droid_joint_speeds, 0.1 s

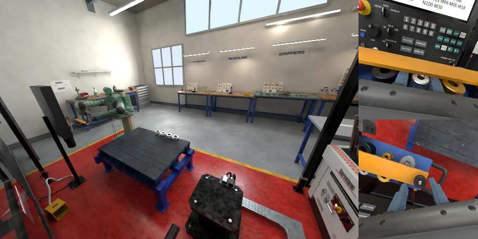R joints 101 -18 -81 61 91 -98 47, 716 448 973, 9 1 -100, -53 85 -4, 46. L joints 103 62 -118 136 -19 -76 -73, 736 264 916, 100 0 9, 0 -100 0, 31. Torso joints 453. Base. Camera 1288 2333 1537, -77 -51 -39, -53 85 -5

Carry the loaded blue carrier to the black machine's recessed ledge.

[0.07, 0.30, 0.15, 0.33, 0.06, -0.18, 0.23, 0.58, 0.00, 0.00, 0.00, 0.00, 0.01, 0.00, 0.00, 0.72, -0.002, 0.000, 0.000, 0.00]
